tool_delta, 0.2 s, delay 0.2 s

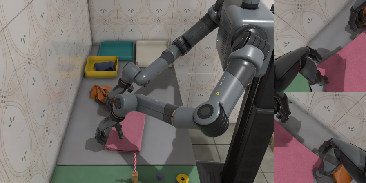R -95 861 1066, 18 98 -2, -98 19 6, 60, tips 17 8 123, 27 85 125, 6 85 124, -16 85 121. L -113 856 861, 18 98 -3, 97 -19 -14, 60, tips 17 -8 124, 27 -85 125, 6 -85 125, -16 -85 121. Base. Camera 1734, 0 58 82, 100 0 0

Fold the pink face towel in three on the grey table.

R493479499497500501501t500500500i500500500m500500500r500499501 L492517498503500499499t500500500i500500500m500500500r500500500
